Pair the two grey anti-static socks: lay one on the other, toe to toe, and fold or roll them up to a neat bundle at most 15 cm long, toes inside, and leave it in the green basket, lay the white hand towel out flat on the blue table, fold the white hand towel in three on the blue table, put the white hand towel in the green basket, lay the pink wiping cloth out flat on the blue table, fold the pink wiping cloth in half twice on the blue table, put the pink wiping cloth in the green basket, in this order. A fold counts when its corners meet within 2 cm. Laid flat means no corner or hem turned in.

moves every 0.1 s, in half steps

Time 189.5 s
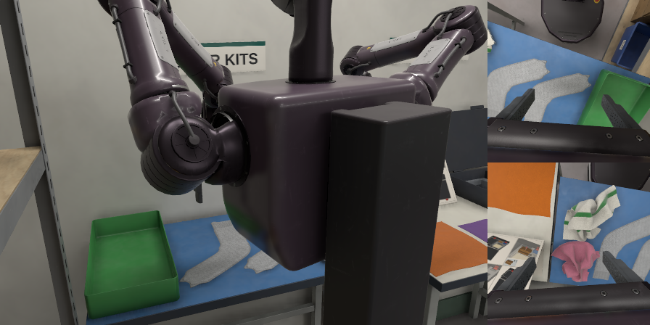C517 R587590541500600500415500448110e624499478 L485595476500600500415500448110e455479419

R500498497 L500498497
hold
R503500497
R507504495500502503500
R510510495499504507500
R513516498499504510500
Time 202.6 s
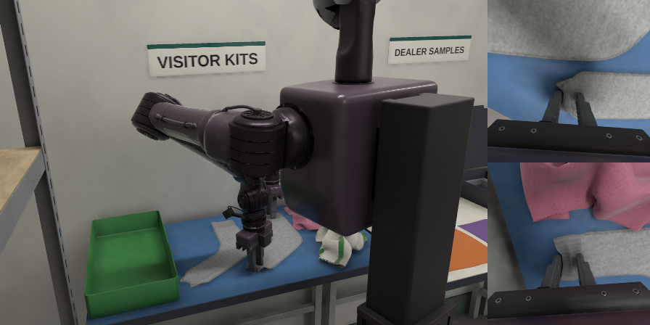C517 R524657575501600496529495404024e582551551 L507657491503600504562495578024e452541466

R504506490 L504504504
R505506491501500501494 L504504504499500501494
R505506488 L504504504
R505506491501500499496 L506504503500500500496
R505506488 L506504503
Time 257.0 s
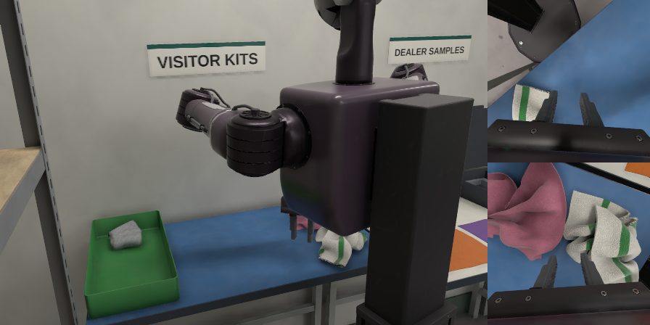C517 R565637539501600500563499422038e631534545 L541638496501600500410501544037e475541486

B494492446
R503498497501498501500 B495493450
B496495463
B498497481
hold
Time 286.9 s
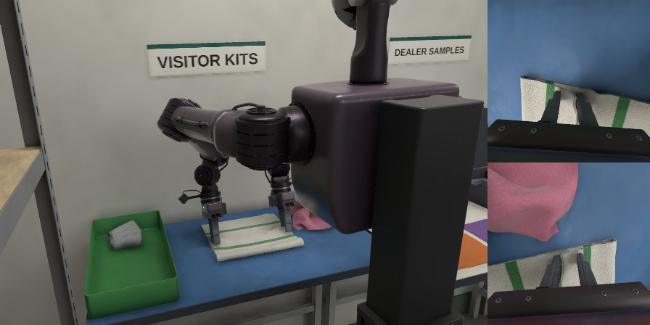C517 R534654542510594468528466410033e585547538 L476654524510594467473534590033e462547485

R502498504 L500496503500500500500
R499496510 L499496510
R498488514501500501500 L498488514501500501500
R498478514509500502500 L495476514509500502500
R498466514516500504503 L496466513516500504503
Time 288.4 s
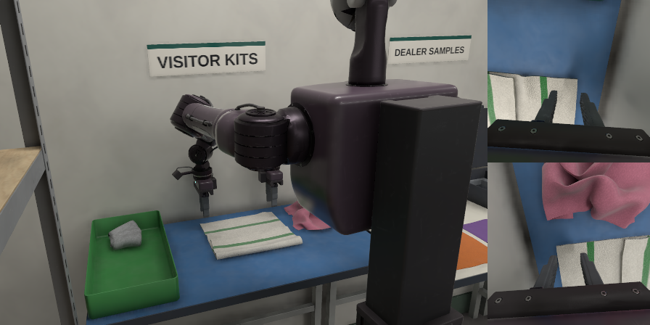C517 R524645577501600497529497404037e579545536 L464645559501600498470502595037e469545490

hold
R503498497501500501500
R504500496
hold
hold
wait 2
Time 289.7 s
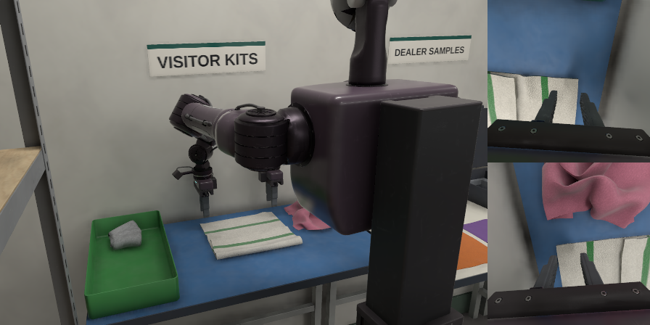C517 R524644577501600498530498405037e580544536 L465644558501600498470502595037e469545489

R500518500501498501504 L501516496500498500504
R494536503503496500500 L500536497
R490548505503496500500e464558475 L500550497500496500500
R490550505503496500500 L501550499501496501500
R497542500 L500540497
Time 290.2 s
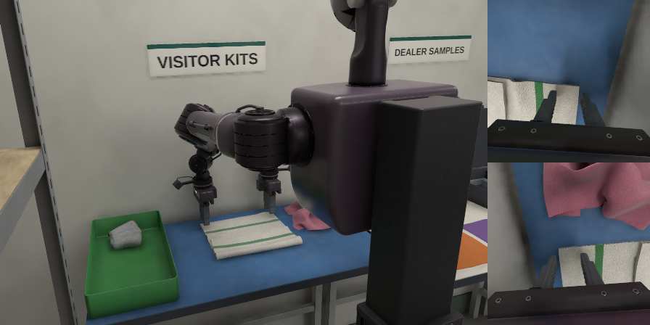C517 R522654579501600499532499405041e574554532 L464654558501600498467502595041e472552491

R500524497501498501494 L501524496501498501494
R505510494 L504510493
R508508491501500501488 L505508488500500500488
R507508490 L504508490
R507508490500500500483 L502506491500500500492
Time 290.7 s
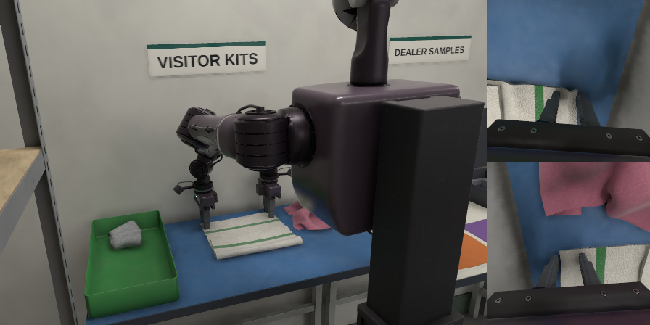C517 R522657578500600500533500406030e574556532 L464657557501600498467502594029e472554491

R505508491 L502508491
R505508491500500500494 L502508491500500500494
R507508490 L505506488
R507508490500500500495 L504508490501500501494
R508508488 L504506487
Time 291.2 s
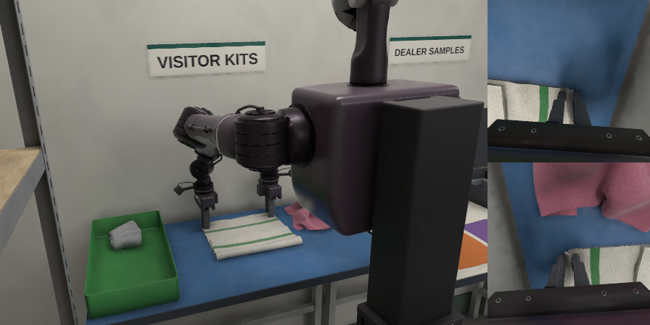C517 R522657576500600500533500406012e576555533 L465657556501600499467502594012e470553490

R507508490500500500496 L504508490500500500496
R508508488 L505508488
R507508490500500500497 L505506488500500500497
R507508487 L504506487
R507508487 L504508487
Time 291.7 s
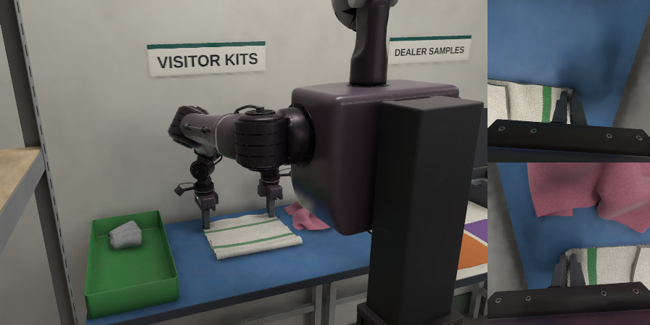C517 R523657575500600500533500406005e578554535 L466657554501600499467501594004e467552488

hold
L502506491
R505504494 L504504493
R505500494 L503498494
R505492494 L503490494
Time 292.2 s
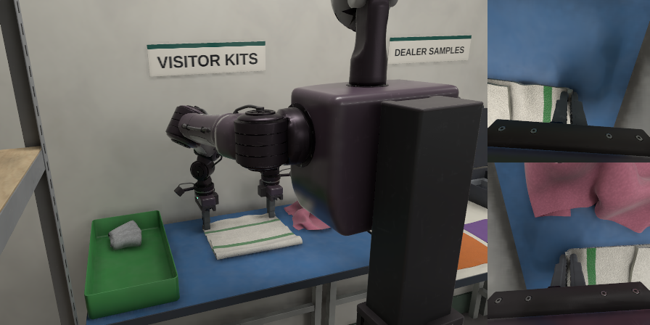C517 R523657574500600500533500406005e579554535 L466657554501600499467501594004e466552487

R505486494 L501484496
R504486496 L501486496
hold
hold
hold
hold
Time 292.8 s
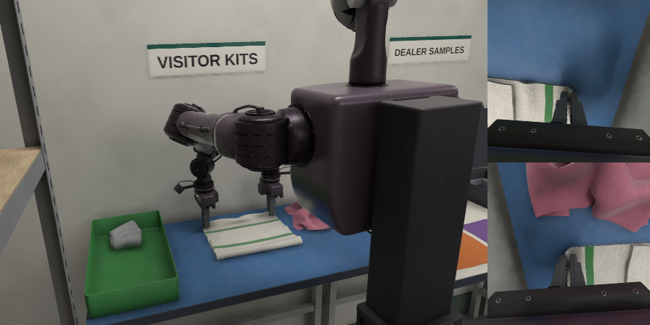C517 R523655574500600500533500406004e580552536 L466655553501600499467502594004e465550487

hold
L503498497
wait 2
R508490486504502501500 L504490487503500503500
R512478473507502501500 L509478476507502504500
R515458460510502504500 L514458461513502504500
R518442448514502505500 L518444451516502504500
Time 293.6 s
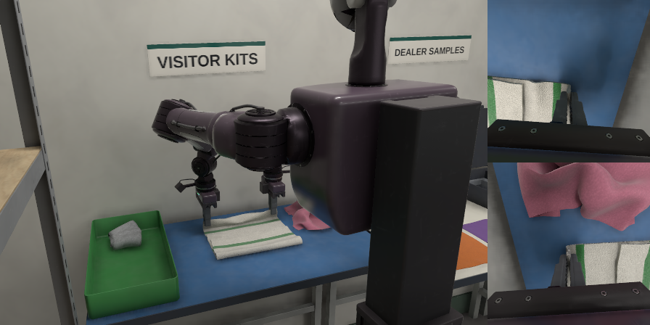C517 R525650569499600505532505405004e588547540 L467650549498600504468496595004e457546480

R520434443516500506500e557452518 L519434447517500505500e445456433
R520432440517500505500e547450508 L520432443519500506500e454458435
R523438437517502505500e540458504 L523438440519502506500e459468432
R523450434517502505500e531468502 L523450437517502505500e465480432
R523474437519500506500e517480499 L522472438517502505500
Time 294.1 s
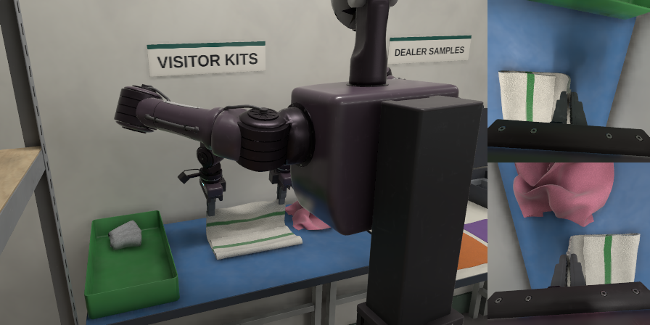C517 R531633552493597522530523407004e602534542 L472633533493597522469477592004e443535459

R522498438519500506500e503498500 L522498441517502505500
R520524443517502505500e489512500 L519524447516502506500
R518540451514502505500 L518540454516500506500
R515540460513500504500 L514538461513500504500
R512528470510500504500 L512528470510500504500
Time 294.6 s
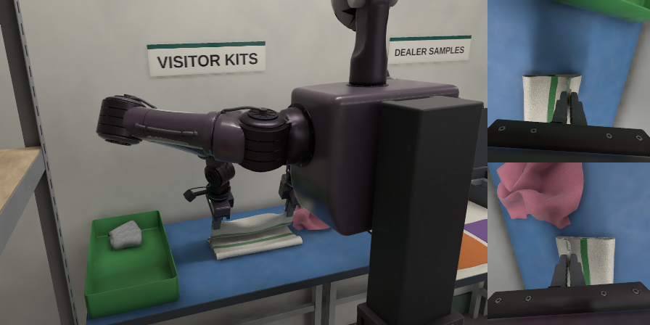C517 R535639538488592536528538412004e600537542 L477639519488593536471462588004e438540447

R508514483 L509514481
hold
R504500498
hold
hold
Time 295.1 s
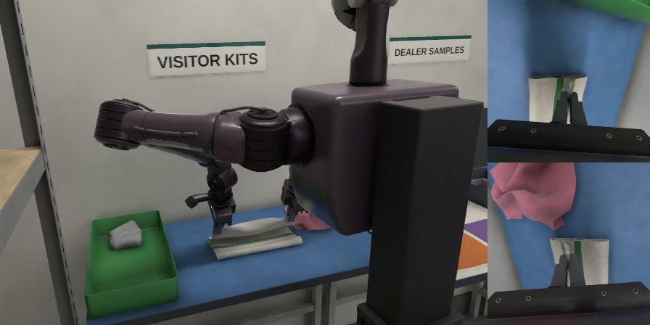C517 R536641536488592538527540413004e598538542 L478641517487592538472460587004e437541446

hold
R500498500
hold
hold
R503500500
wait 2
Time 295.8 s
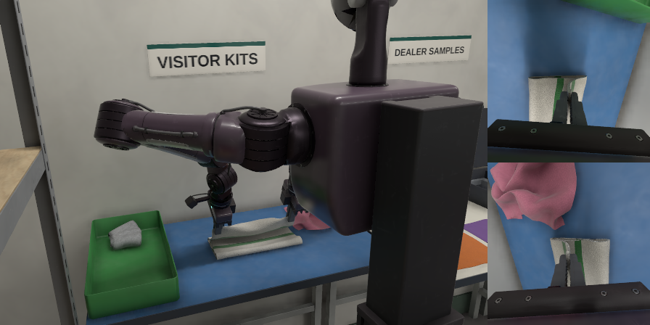C517 R536641536488592538528540413004e598538542 L478641517488592538472460587004e437541446

R501490501503498500500 L500496500503500500500
R499482504
R499488499506500503500 L501504496506500503500
R502502491509500502500 L502514491509500502500e495518487
R505522486509498502500 L505524486509498502500e495532482
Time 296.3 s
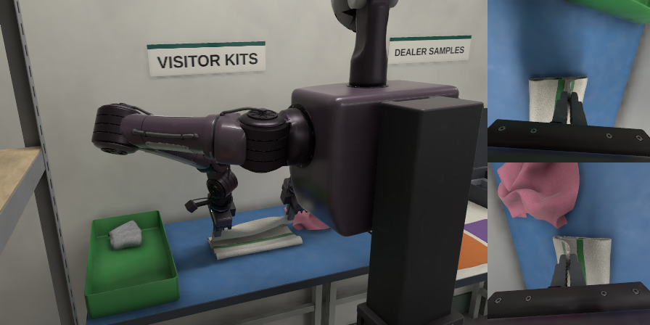C517 R536640535486590542528544415004e597538542 L478643516487590542472456585004e436543444

R505534483507498504500 L506528481507498504500
R506538484506500503500 L508530483506500503500
R508536486 L508528486
R508534486 L507526487e497522492
R507532487 L505524488e501526490
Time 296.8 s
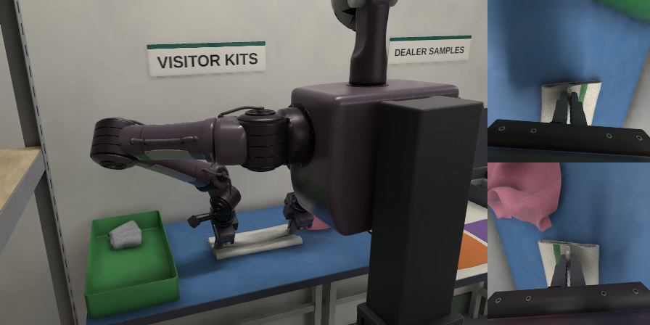C517 R537651531485588545528547416004e593545541 L479651512485588544472453584004e436550441

R505528488 L505520488e500520492
R504520490500500500510 L504514493500500500510
R504508496500500500509 L504506496500500500509
hold
L503500497
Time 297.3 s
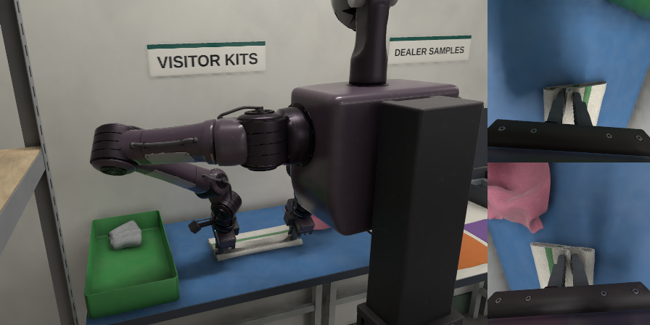C517 R537654530485588545528547416014e591548541 L479654511485588545472453584014e436552440

hold
hold
R503502497500500500521 L501500499500500500521
R504498496 L503498497
R505492494 L504494493
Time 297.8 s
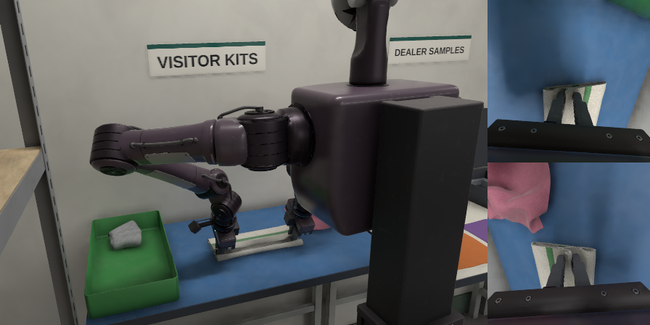C517 R537653530485588545528547416020e591548541 L480653511485588545472453584023e436552439

R505488488 L505488488
R508486483496500499500 L508486483496500499500
R508478483487500496500e516480504 L508480483487502496500
R508470488481500494500e523470508 L507470487480502495515
R510462498474500493500 L506464497473508494500
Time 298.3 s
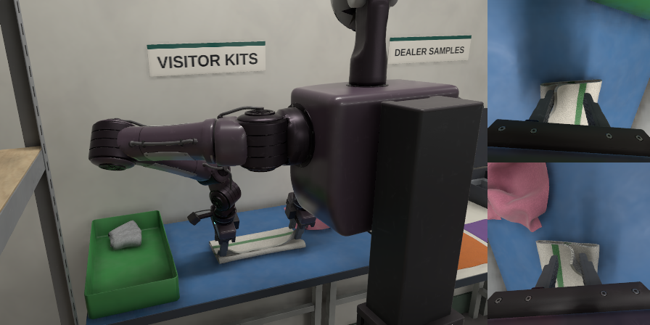C517 R539647527489593535529537412034e594544541 L481648507489593535473463589049e435550439

R513458509470500491500 L502464504470518494500
R521462519476500491500 L499474510477530498500
R529470524483500495500 L499486513486542501500
R534476526489502498500 L498494511490548502500
R535478527493502499500 L498498511494550503500e502490515
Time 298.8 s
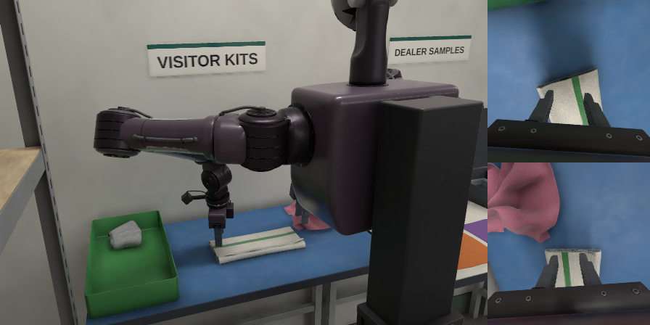C517 R546639533494598517530518406034e610537543 L480643510499598521507479598049e436545444

R536478528494500497500 L500500511494552503500e505486515
R538478530493500496500 L499500513494552503500
R538478530491500498500 L499500513494552503500
R538480530491502498500 L499500510494552503500
R539478528493502496500 L499498510494552503500
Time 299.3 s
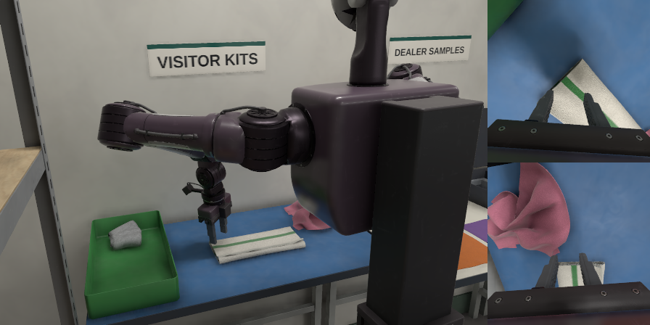C517 R556633541497599510530510405034e623534542 L479644514505599514554485583049e438543448

R538478527494500497500e535484492 L498498511496552502500
R535478527493500499500 L496500510496552502500
R535478527491500498500 L498502509496552504500
R536480528493502496500 L496500510496552504500e514486532
R535480527494502497500 L498498511494548503500e514484532
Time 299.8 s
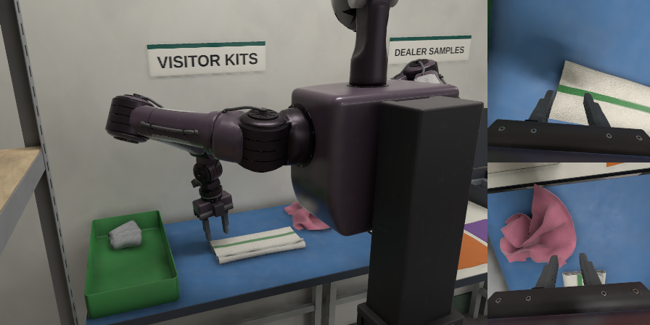C517 R565627549499600503530503405034e633531540 L478644517508600506588490547049e440540455

R528482520494500497500 L498498509496538502500e515490531
R520488513496500499500 L499500504499528501500e509494519
R512494505 L500500500499516501500
hold
hold
hold
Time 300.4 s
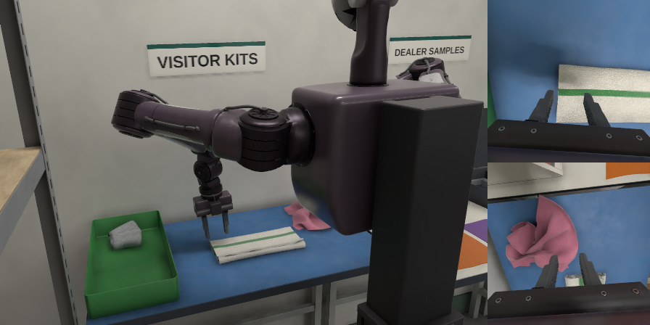C517 R569625552500600500529500404034e637530538 L478644518508600502595492530049e442538459

hold
L502516489500498500494
L505534480
L505548477
L503552476500498500500
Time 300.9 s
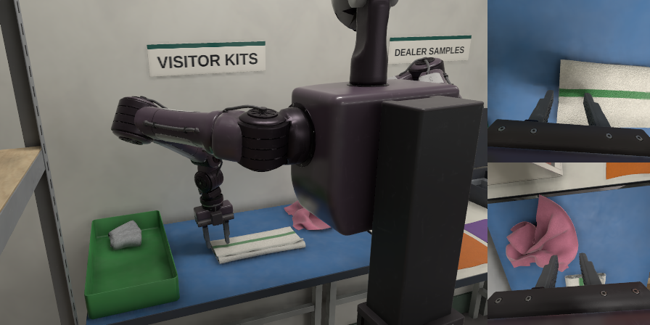C517 R569625552500600500529500404034e637529538 L478653515508600502595492532047e442542459

Re496500502 L502542483e497536497
L504526493503498500494e497534494
L504516496501500499500e500520500
L503514494499500499494e503510506
L505514494499500499500e503508506
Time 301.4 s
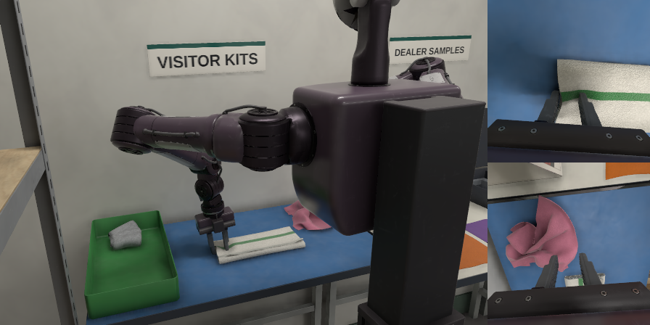C517 R569625552500600500529500404034e637529538 L480656514510599504594489532032e441547457

L504514496499500499492e503506506
L507514495500500497500
L505514494500500497493
L507514495500500494500
L505514494500500494494
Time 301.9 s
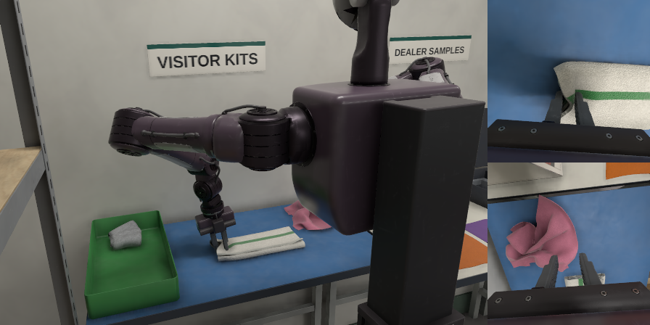C517 R569625552500600500529500404034e636529538 L482656515515599506593484532014e440547456

L507514495501500493500
L505514494501500490494
L508514494500500492500
L507514493498500496497
L508514494
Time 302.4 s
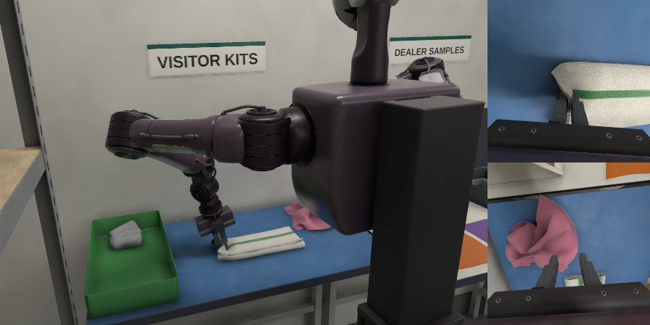C517 R569625552500600500529500404034e636529538 L483656516521597508592477532007e439548453

L508512494
hold
hold
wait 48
L505508494
L505504494
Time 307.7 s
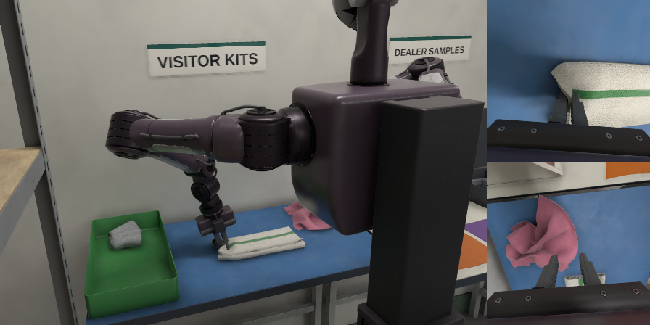C517 R569625552500600500529500404034e637529538 L483656516521597508592477532007e439548454

L504498493
L504490493
L503492494
hold
L501498499
hold
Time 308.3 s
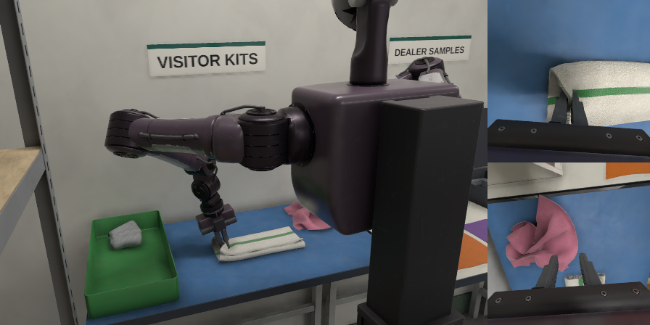C517 R569625552500600500529500404034e637529538 L484654515521597507592477532006e439548453

hold
hold
hold
L500500500
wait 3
L499474499497490506500
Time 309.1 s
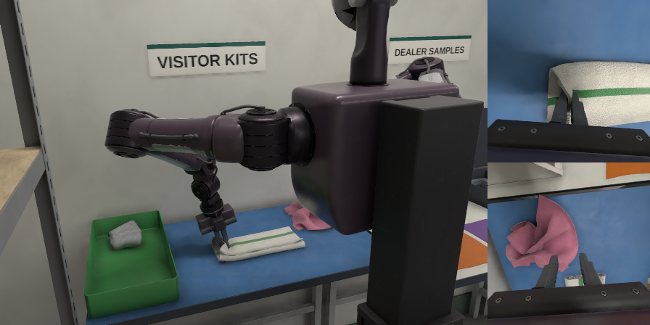C517 R569625552500600500529500404034e637529538 L483654515521598507592478533006e439548453

L496448499495480512500
L490426502496472513500
L482410502496466510500e498458490
L469402504497464506500
L459400506500464500500
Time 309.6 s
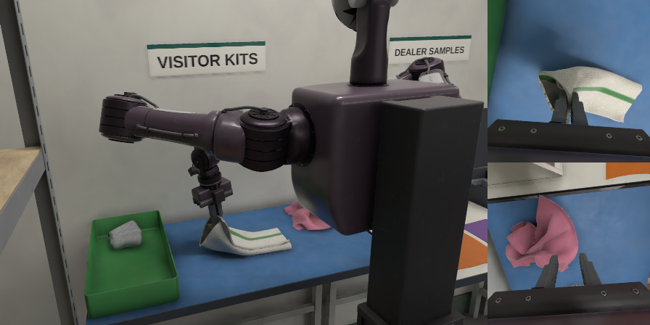C517 R569625552500600500529500404034e637529538 L478631516510599509580486559006e438539449

L454400506503462497500
L452402508504462496500
L452402508504462496500e499466466
L451402509504462496500e503456470
L448404512504462496500e505454472
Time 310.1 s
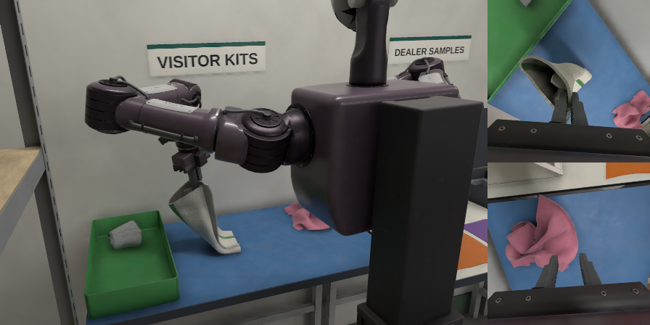C517 R569625552500600500529500404034e637529538 L464603519510598517552480583006e437530437

L444408511506460497500e509452476
L438410511507456498500e509460481
L435414511507456498500e511464485
L435416511507458498500e512464492
L438420511507460498500e515460498
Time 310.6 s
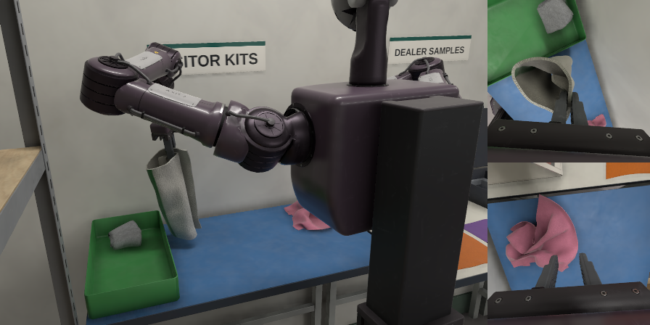C517 R569625552500600500529500404034e637529538 L446579522504596527514473595006e439519430

L448434509506466500500e514466505
L462450506503474500500
L482474502
L497492500501496501500
hold
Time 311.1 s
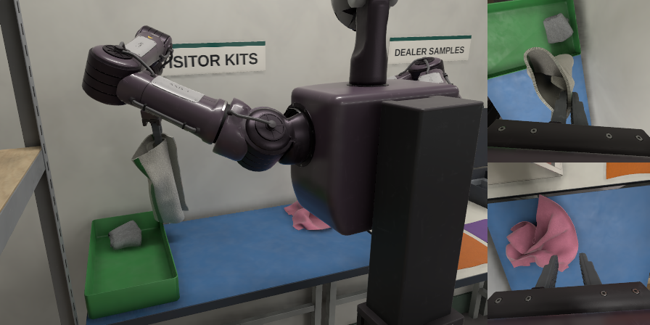C517 R569625552500600500529500404034e637529538 L438571524500596529499471596006e441514430

hold
hold
hold
hold
L504498498
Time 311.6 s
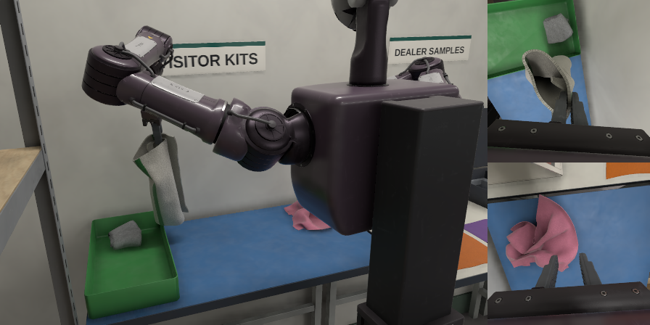C517 R569625552500600500529500404034e637529538 L439571524500596529499471596006e441515430

hold
hold
hold
hold
hold
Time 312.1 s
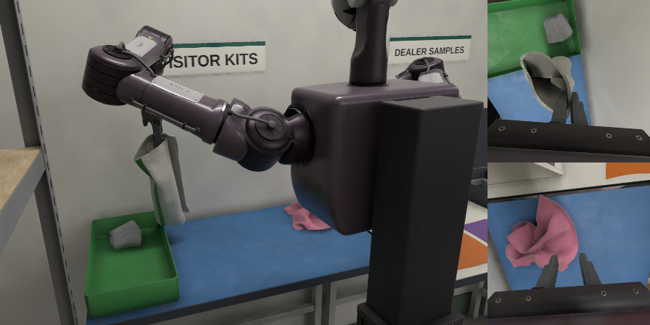C517 R569625552500600500529500404034e637529538 L439571524500596529499471596006e441515430

hold
hold
hold
hold
hold
